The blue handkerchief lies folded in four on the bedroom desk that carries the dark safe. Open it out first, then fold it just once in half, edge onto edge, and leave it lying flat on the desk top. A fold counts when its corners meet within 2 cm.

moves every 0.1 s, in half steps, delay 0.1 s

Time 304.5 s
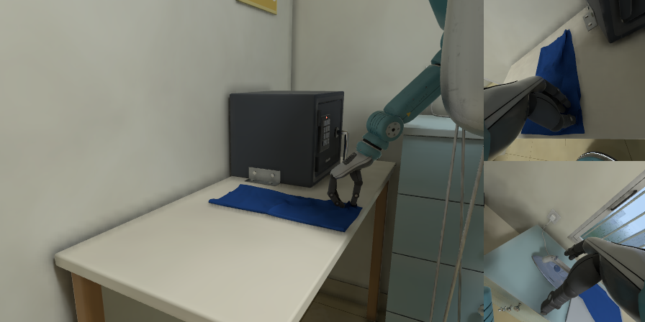C513 R668454490500600500550500586096t515488623i521606624m504606625e720404432 L569580475513599499599487496021t515471625i521433626m504436625e636477472

Li500502499
hold
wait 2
L497484499502500499500
L494468499
L489458498501502494500
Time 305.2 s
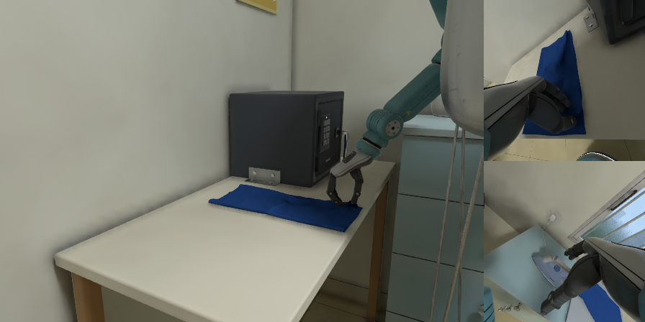C513 R668454490500600500550500586096t515488623i521606624m504606625e720404432 L569578474514599500599486496022t515472624i521435625m504434625e636476472

L481458496500504493500e492482524
L471456496499506491500e480484535
L468458495500508490500e473488538
L478474496500506493500e481494525
L492490498e491498511
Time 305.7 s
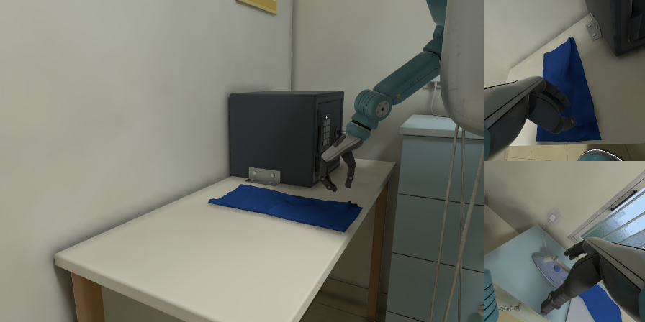C513 R668454490500600500550500586096t515488623i521606624m504606625e720404432 L563567473520598499598480491022t515472624i521435625m504434625e634472478

Le498500501
hold
hold
L521514495492496496500e506496498
L543526492486494490500e513494494
L555530492483494490500e515494490
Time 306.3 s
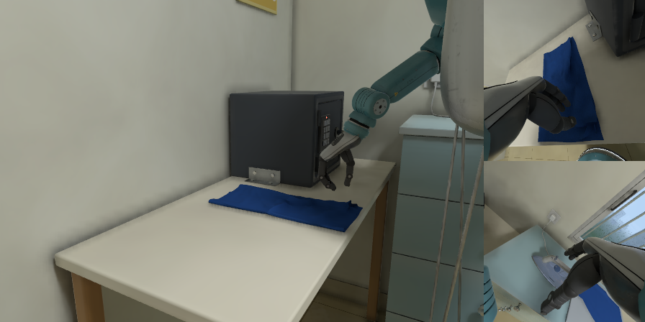C513 R668454490500600500550500586096t515488623i521606624m504606625e720405432 L564568473522598497597478492022t515472624i521435625m504434625e633472479

L553530493483496490500e512496489
L540532495487496492500e506502491
L527534496491498494500e500510493
L516532499495498496500e494516495
L508528502
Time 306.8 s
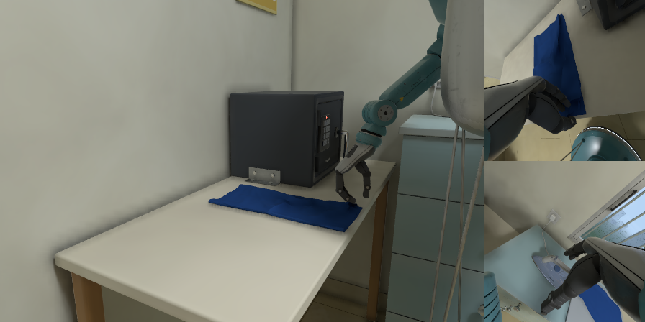C513 R668454490500600500550500586096t515488623i521606624m504606625e720404432 L576576471530594486595470499022t515472624i521435625m504434625e636472477

L507518507
L510508510
L512502514e504496499
L512500514
L508500509
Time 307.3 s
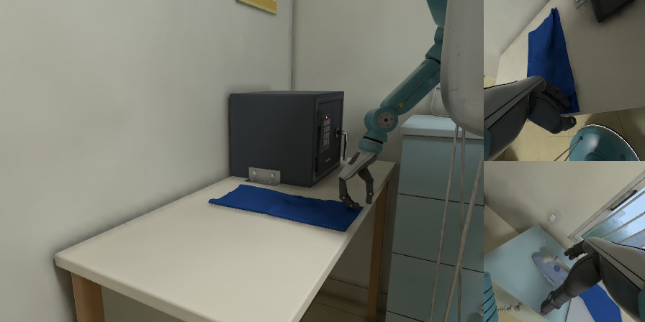C513 R668454490500600500550500586096t515488623i521606624m504606625e720405432 L579580473531594486595469500022t515472624i521435625m504434625e635473477

hold
hold
L495480496t500504500i500496500m500497500
L489464495501498502500t500507500i500492500m500494500
L485470496503488508500i500494500
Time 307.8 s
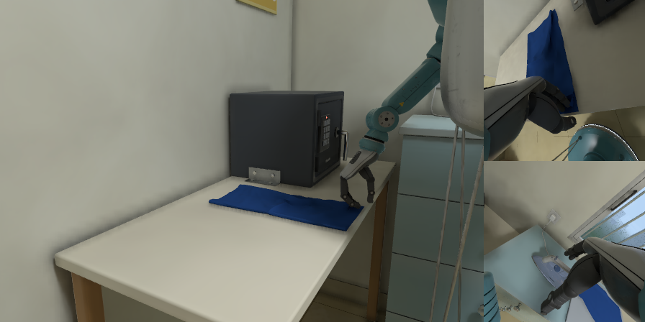C513 R668454490500600500550500586096t515488623i521606624m504606625e720405432 L579579473531594486595469500023t515472624i521434625m504434625e636472477

L482486495504478517500e506492498
L479500495505472521500e506502491
L479504495506470523500e505508489
L478506496507468522500e500508493
L478506496507468522500e498508497
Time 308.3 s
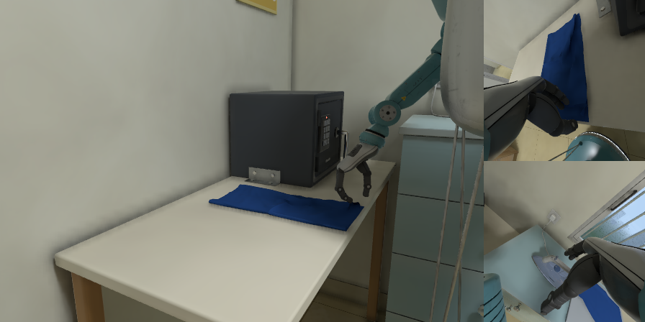C513 R668454490500600500550500586096t515488623i521606624m504606625e720405432 L574575472519598494597482517035t515478624i521428625m504428625e637470476

L481512496506472520500e494510499
L483516497505476518500e490514500
L490522500503484512500e489518498
L497526502e489518498
L500520500
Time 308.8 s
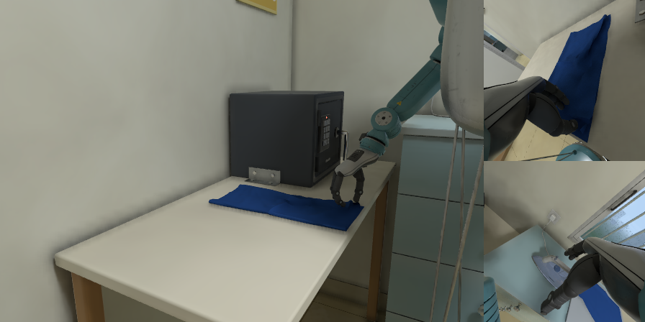C513 R668454490500600500550500586096t515488623i521606624m504606625e720404432 L569579472504600502592496538035t515479624i521428625m504428625e636474475

hold
hold
hold
hold
L500502500498500501500
hold
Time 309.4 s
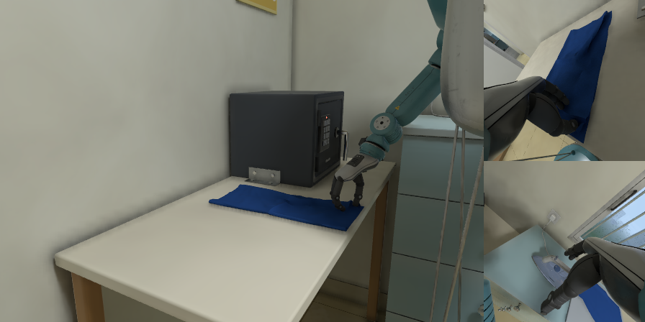C513 R668454490500600500550500586096t515488623i521606624m504606625e720405432 L569581472503600502592496538035t515479624i521428625m504428625e635475475

L500502500
hold
hold
L500504500
Lm500499500
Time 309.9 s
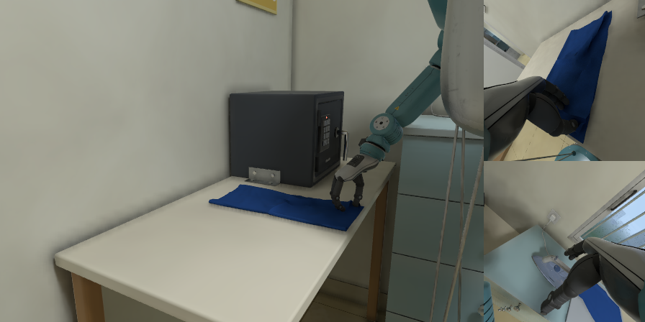C513 R668454490500600500550500586096t515488623i521606624m504606625e720405432 L569581472503600501592497538035t515479624i521428625m504429625e635476474

L501502502500500500500
Li500500501
hold
L502504499
hold
Li500499500
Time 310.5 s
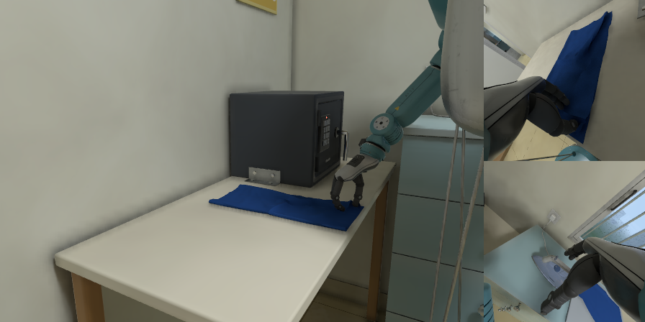C513 R668454489500600500550500586096t515488623i521606624m504606625e720405432 L569581472502600501592498539035t515479624i521429626m504428625e635476473

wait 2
Lt498510500
hold
Lt498511500
Lt499508500
hold
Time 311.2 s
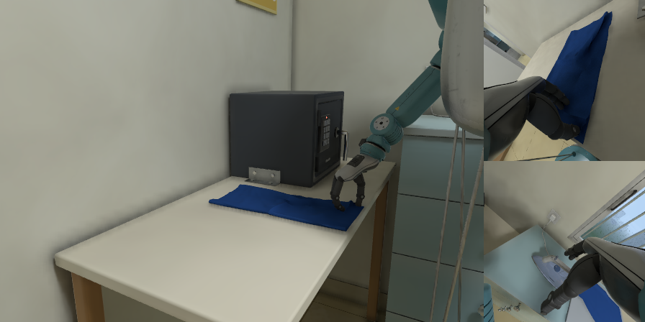C513 R668454490500600500550500586096t515488623i521606624m504606625e720405432 L569581472502600501592498538046t513489624i521429625m504428625e635476473

Lt500504500
Lt500503500
Lt500503500
Lt499503500
hold
Lt499502500
Lt500502500
Lt500502500
Lt500502500
Lt500502500
hold
Lt500502500
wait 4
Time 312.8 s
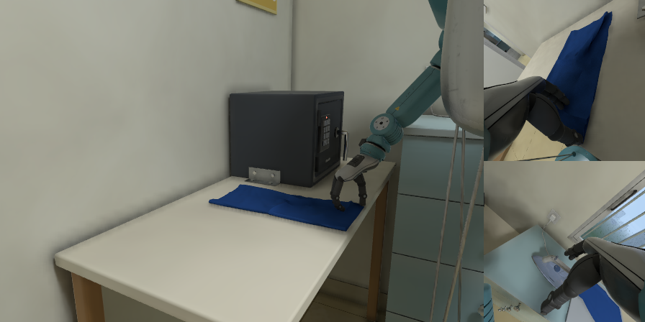C513 R668454490500600500550500586096t515488623i521606624m504606625e720405432 L569581472502600501592498538057t512501624i521429625m504428625e635476473

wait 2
L503504501498500501500
L503504501497500507500
L503504501497500507500
L503504501498500504500
hold
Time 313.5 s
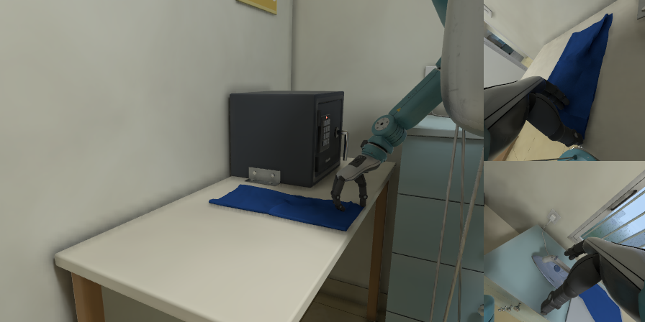C513 R668454489500600500550500586096t515488623i521606624m504606625e720405432 L569582472498600499592502539057t512501624i521428626m504428625e637478469

hold
L500504500
hold
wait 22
L500484500e502482518
L500468500e502464535
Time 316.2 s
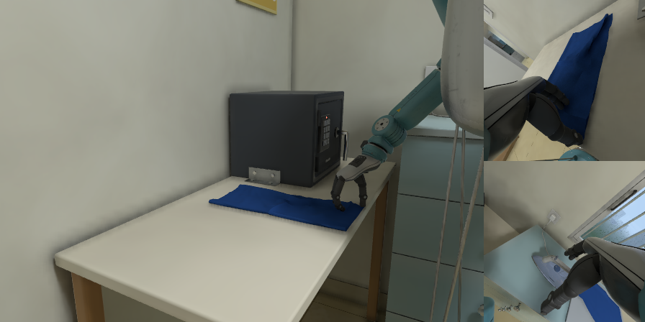C513 R668454489500600500550500586096t515488623i521606624m504606625e720405432 L569581472498600499592502538057t512501624i521428626m504428625e637478469

L494462499501506494500e499460537
L488466496502514492500e499472523
L483470492502518489500e503488505
L488482496e503498498
L496494501499506496500e502500499
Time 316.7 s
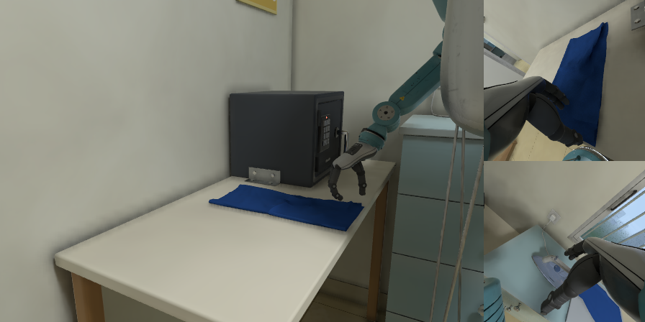C513 R668454489500600500550500586096t515488623i521606624m504606625e720405432 L567573471504600500595496530058t512501624i521428626m504428625e638471475

hold
hold
L483480507499514496500t503499500e508510480
L464462515502530492500t503493500e509516474
L456454520502538489500t503488500e502518482
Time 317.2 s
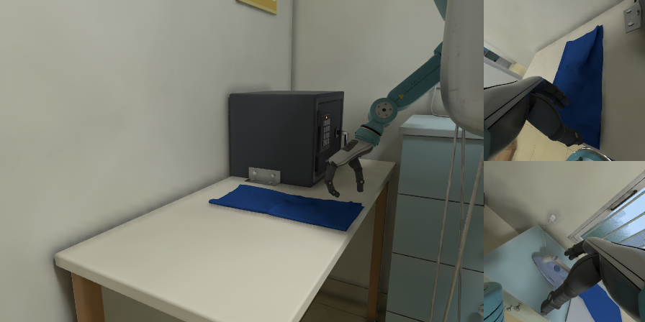C513 R668454490500600500550500586096t515488623i521606624m504606625e720405432 L565570472507600499597493523057t513500624i521428626m504428625e639472473

L455454523502538489500t501487500e491520494
L455452523502538489500t500486500e483520504
L454452521502538489500t500498500i500501499e474518515
L454456524500538490500t500496500i500503499m500502500e463516530
L452458525500538490500t500496500i500499500m500500501e450510544
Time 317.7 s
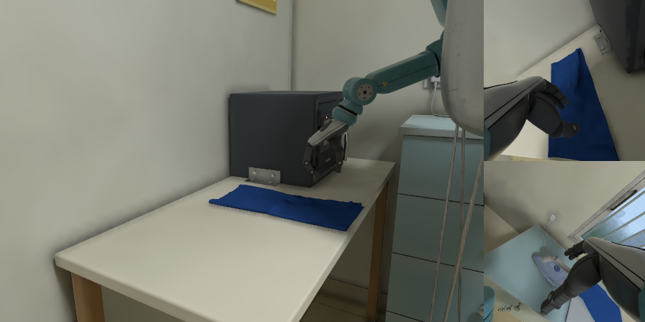C513 R668454490500600500550500586096t515488623i521606624m504606625e720405432 L554558478517599497598483490042t515485624i521429625m504428625e636477472

L439456532500538493500t500494500m500499500e432498563
L426452541499538496500t500499500i500499500m500499500e413484578
L416456547501536497500t500496499i500503499m500501499e400476580
L413458550499536498500t500498500i500499500m501500500e401486560
L409460552499536498500i500499500m501500500e405502538
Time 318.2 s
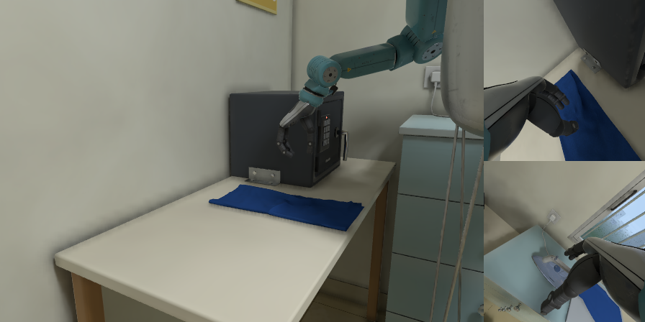C513 R668454490500600500550500586096t515488623i521606624m504606625e720405432 L536546488520598491588478459036t515480624i521430625m504428625e617475489

L409460552499536498500m500499500e408510524
L409460552500536500500e407518512
L411462551500536500500e407516505
L411462551500534500500
L409460552499534498500
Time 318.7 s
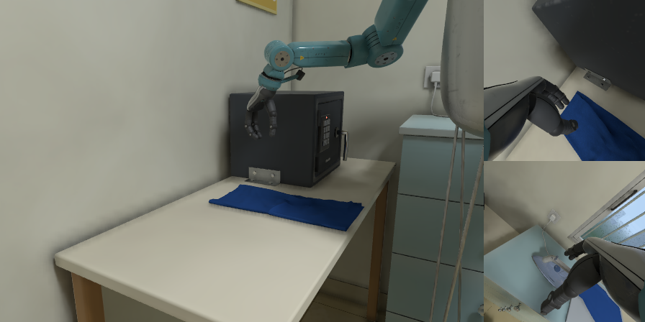C513 R668454490500600500550500586096t515488623i521606624m504606625e720405432 L512536501516597483570477433036t515479624i521428625m504427625e592477495

L409460552499536498500
L417464549502534499500
L448478530503520501500
L479492512
L499498503
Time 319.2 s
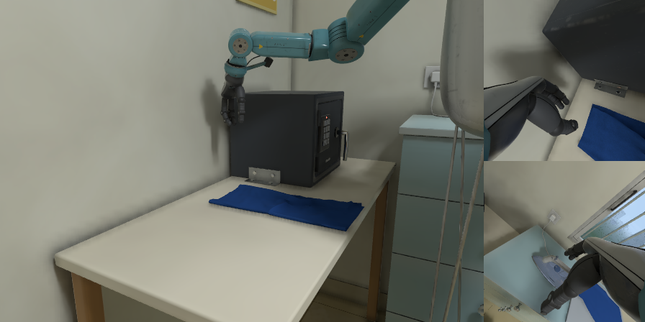C513 R668454490500600500550500586096t515488623i521606624m504606625e720405432 L494528512513597479551475418036t515479624i521428625m504427625e568475494

hold
L501502502500500500500
hold
L500500500
L502518499503500501500t500496500i500504500m500504500
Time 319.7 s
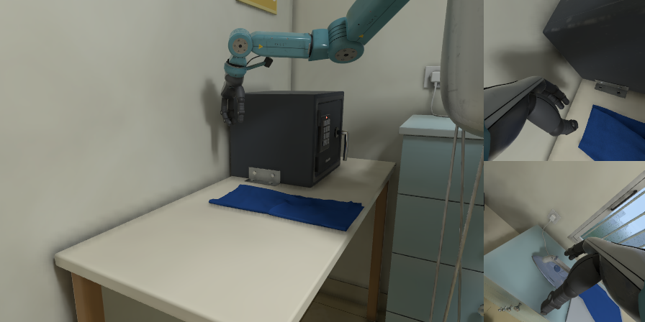C513 R668454490500600500550500586096t515488623i521606624m504606625e720405432 L494528512513597479551476418036t515479624i521428625m504427625e568475494

L506552498507502503500i500501500m500501500
L509580496509502506500t500498500m500501500
L509590496512502507500t500499500i500499500e514534481
L509590496512502507500t500496499i500503500m500502500e510532479
L509588496512502507500t500501500i500500501m500500501
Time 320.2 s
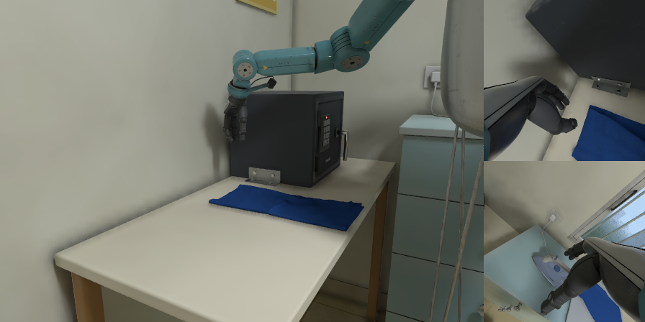C513 R668454490500600500550500586096t515488623i521606624m504606625e720405432 L495544512509599486551483415031t515475624i521429625m504429625e570480491

L509588496512502507500t500497500i500501500m500501500
L509588496510502508500t500501500i500501500m500502500
L509588496510502508500t500498499i500503499
L509588496512502507500t500501500i500501500
L507568496511502505500e496538455
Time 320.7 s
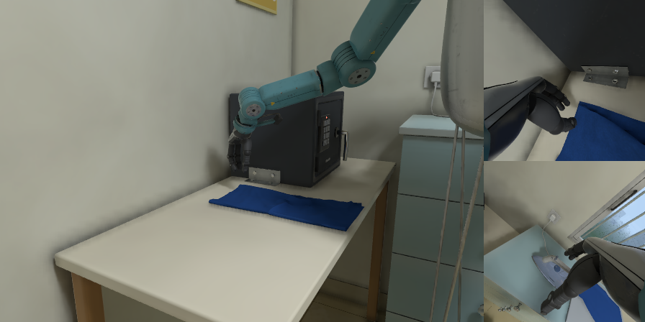C513 R668454490500600500550500586096t515488623i521606624m504606625e720405432 L497567511503600495550494413026t515473624i521432625m504432625e570490483

L505536497505500504500
hold
hold
hold
L503514505498500504500
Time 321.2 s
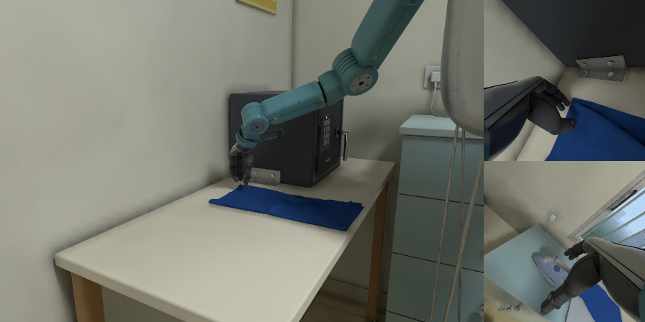C513 R668454490500600500550500586096t515488623i521606624m504606625e720405432 L498574511501600499549498413028t515475624i521432625m504432625e570495477

L504528509496500505500
L501530512
L496522512499500503500
L496516512e484506484
L495512511e486508483
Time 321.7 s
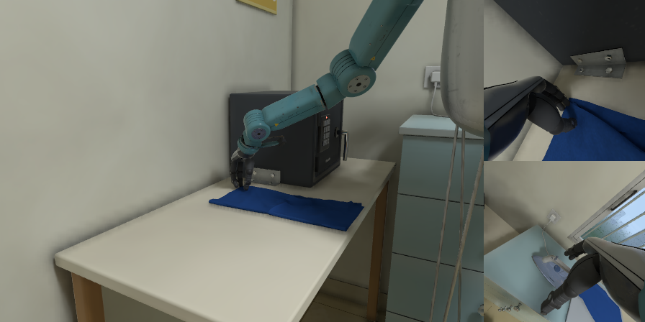C513 R668454490500600500550500586096t515488623i521606624m504606625e720405432 L498580513498600497549498413028t515475624i521432625m504432625e568496475

L497506507
hold
hold
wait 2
L500502500
L500504500
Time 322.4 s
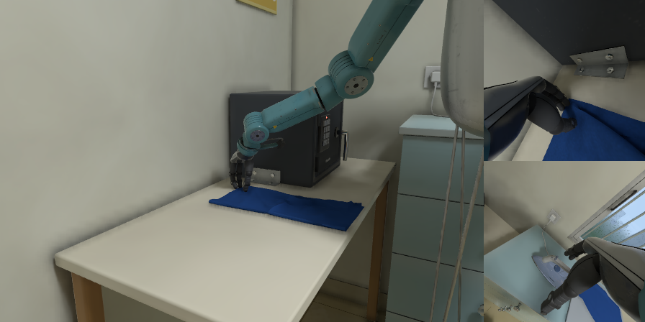C513 R668454490500600500550500586096t515488623i521606624m504606625e720405432 L497581514498600497549498413028t515475624i521432625m504432625e566497473

L500506500
L500506500
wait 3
L501506497i500499501
hold
hold
L502506499i500498500
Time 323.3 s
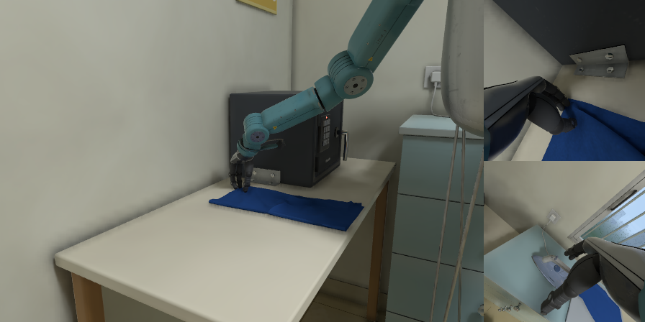C513 R668454489500600500550500586096t515488623i521606624m504606625e720405432 L497581514498600498550499413027t515475624i521433625m504432625e566497473

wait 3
L500504500i500498501
hold
hold
L502506499
hold
Li500497501
L502504499
hold
L500506500
Li501497500
hold
hold
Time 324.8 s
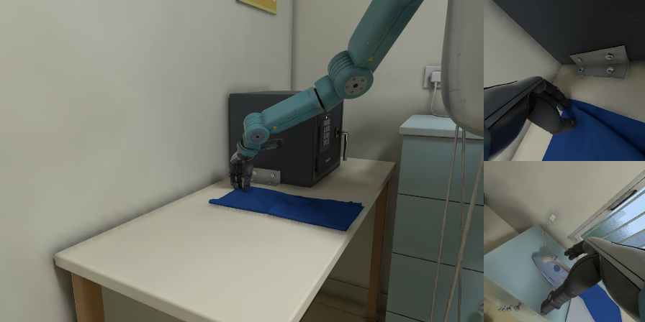C513 R668454489500600500550500586096t515488623i521606624m504606625e720405432 L497581514498600497550499413027t515475624i521432625m504432625e566497473

L502504499
Li500496501
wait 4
Li499497500
hold
hold
Li500498501
hold
L500498500t500497500i500501500m500501500
L500486500t500493499i500504499m500503499
L500472500497500499500t500491498i500505498m500504499
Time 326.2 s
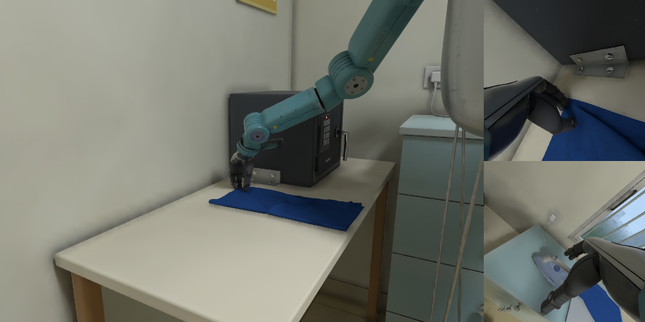C513 R668454490500600500550500586096t515488623i521606624m504606625e720405432 L497581514498600497549499413026t515473624i521431625m504432625e566497473

L497456499495496496500t500495499i500503499
L492444498492492491500t500506501i501498501m500497501
L484434498488486486500
L483436497487484485500i500498501e491462540
L489456498490488490500
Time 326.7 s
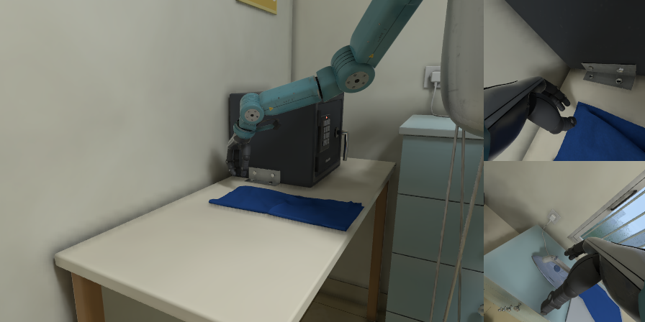C513 R668454490500600500550500586096t515488623i521606624m504606625e720405432 L496568514505599491555490417026t515473624i521432625m504432625e569493479

hold
hold
hold
hold
L502462484495506496500t500506500i500494500m500495500
L504424463488514493500t500511500i500489500m500489500
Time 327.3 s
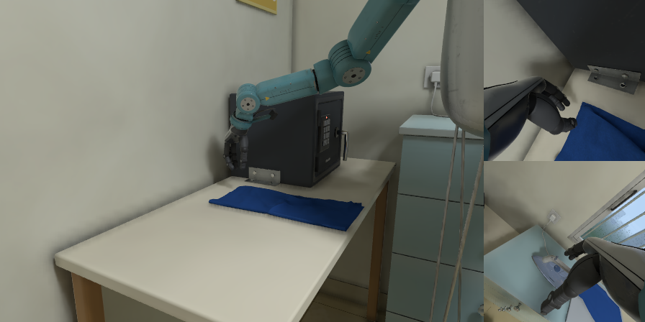C513 R668454490500600500550500586096t515488623i521606624m504606625e720405432 L495563513509599488557485419028t515475624i521432625m504431625e568490483

L506412445488516493500t500516500i500484500m500485500
L507422432488514493500t500517500i500483500m500483500
L504440417491510494500t500518500i500483500m500482500e497498499
L502456407494506495500t500518500i500483500m500482500e493504493
L502466400495504496500t500517499i500485499m500483500e488512486
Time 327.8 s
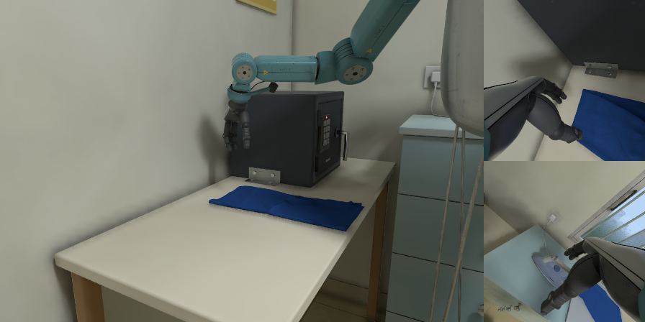C513 R668454490500600500550500586096t515488623i521606624m504606625e720405432 L496544496511597478547475415076t515498625i521407626m504407626e570488485

L501470395495504496500i500490498e484516480
L501470395495504496500
L500470396495504496500m500499499
L501470398493504497500
L502470397493504497500
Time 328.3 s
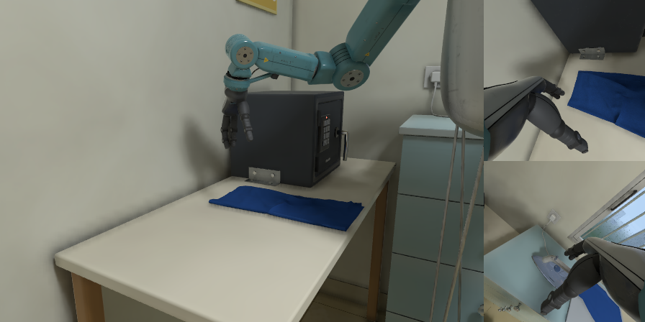C513 R668454490500600500550500586096t515488623i521606624m504606625e720405432 L497536470513596474543471415096t515512623i521396625m504394625e566492479

L502470397495502496500
L501470398495502496500e457508462
L501470398495504496500e456506460
L501470405496504498500e452492472
L502482438496502498500e466488489
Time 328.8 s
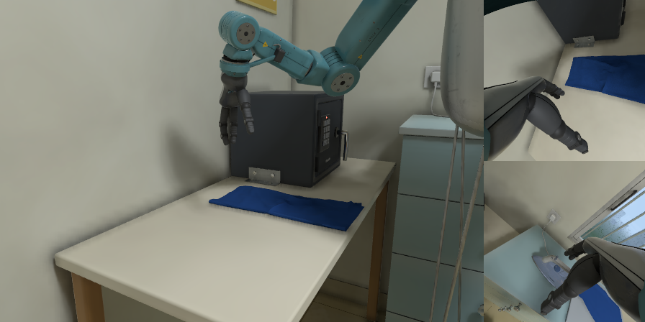C513 R668454490500600500550500586096t515488623i521606624m504606625e720405432 L497529443514594470540467414096t515512623i521396625m504394625e556495470

Le486492500
hold
hold
L500500500
hold
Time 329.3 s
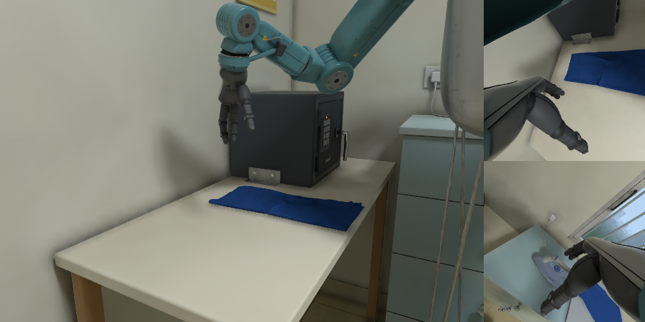C513 R668454490500600500550500586096t515488623i521606624m504606625e720405432 L497527438514594469539466415096t515512623i521396625m504394625e552493468

hold
hold
hold
hold
hold
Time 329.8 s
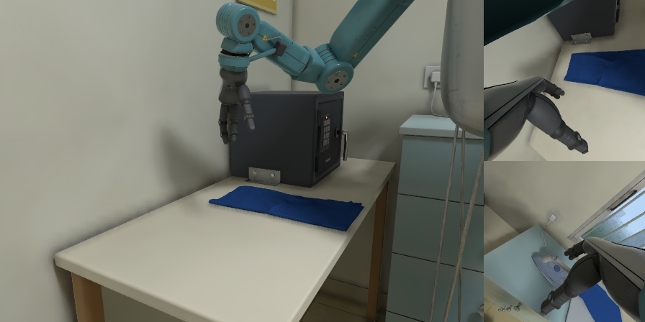C513 R668454490500600500550500586096t515488623i521606624m504606625e720405432 L498527438514594469539466415096t515512623i521396625m504394625e552493468

hold
hold
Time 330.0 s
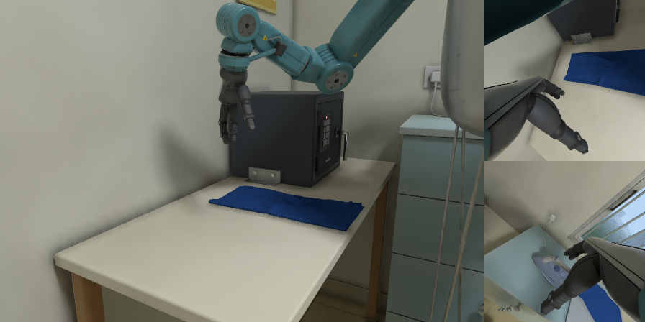C513 R668454490500600500550500586096t515488623i521606624m504606625e720405432 L498527438514594469539466415096t515512623i521396625m504394625e552493468

hold
hold
hold
hold
hold
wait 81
done
